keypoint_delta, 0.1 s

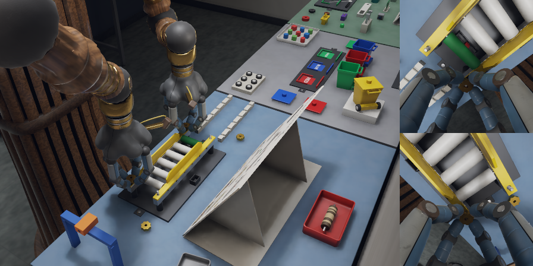R -199 744 735, 0 100 0, -41 0 -91, 20, tips 0 -20 179, 20 0 179, 0 20 179, -20 0 179. L -62 745 951, 0 100 0, -51 0 -86, 20, tips 0 19 179, 20 0 178, 0 -21 179, -20 0 179. Base. Camera 827, -2 63 77, 100 3 0

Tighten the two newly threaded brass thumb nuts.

R500500500501501480499501520t500513494i484500491m500485491r516501491 L500500501502499520499499480t500486492i483500490m500520489r518500491 B500500500
